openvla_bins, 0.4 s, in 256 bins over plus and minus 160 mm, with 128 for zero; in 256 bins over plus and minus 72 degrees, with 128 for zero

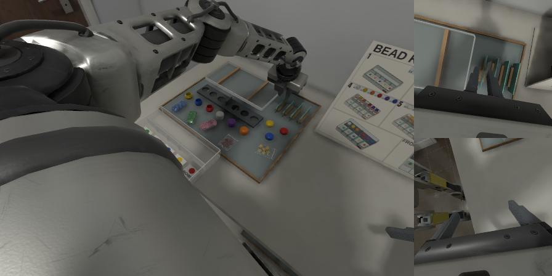R 309 211 344, -35 24 90, 71 -56 42, 110. L 279 -159 715, 27 31 91, 74 54 -41, 19. Base. Head 50 53. Camera 1345, 0 -61 -80

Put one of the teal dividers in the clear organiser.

128 128 128 128 128 128 255 129 144 142 128 128 128 43 128 128 128 128 128
